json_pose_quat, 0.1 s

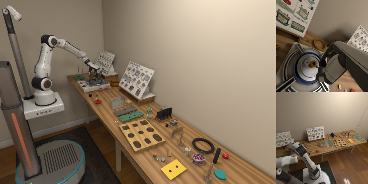R 621 267 131, 0 -2 -100, 95 -33 1, 19, tips 24 39 154, 24 94 157, 9 64 90, -14 61 80, -31 59 72. Base. Camera 16 -1441 748, 54 74 -41, 82 -57 5
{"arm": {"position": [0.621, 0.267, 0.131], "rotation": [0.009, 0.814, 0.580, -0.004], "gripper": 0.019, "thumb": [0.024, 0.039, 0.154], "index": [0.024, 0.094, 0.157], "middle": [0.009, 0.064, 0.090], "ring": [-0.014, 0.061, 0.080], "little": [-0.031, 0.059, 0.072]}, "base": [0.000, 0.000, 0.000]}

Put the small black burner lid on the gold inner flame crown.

{"arm": {"position": [0.626, 0.289, 0.115], "rotation": [0.004, 0.796, 0.605, 0.004], "gripper": 0.004, "thumb": [0.025, 0.043, 0.153], "index": [0.025, 0.089, 0.155], "little": [-0.031, 0.059, 0.073]}}
